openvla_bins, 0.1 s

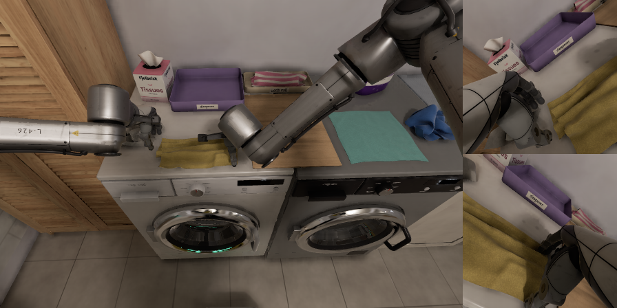R 2 -14 716, 1 64 76, -1 -76 64, 90, tips 10 -1 134, 24 103 136, 7 107 135, -12 100 131. L -239 -49 691, 0 65 76, 1 76 -65, 49, tips 13 -18 134, 25 -84 136, 6 -83 135, -11 -83 132. Base. Head 0 49. Camera 548, 0 -66 -75

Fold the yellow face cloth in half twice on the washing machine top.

128 125 125 128 128 128 217 128 130 128 128 129 128 128 129 127 128 126 128 131 130 127 128 128 128 111 128 131 128 128 127 128 128 128 128 128 128 128 128 128 128 128 128
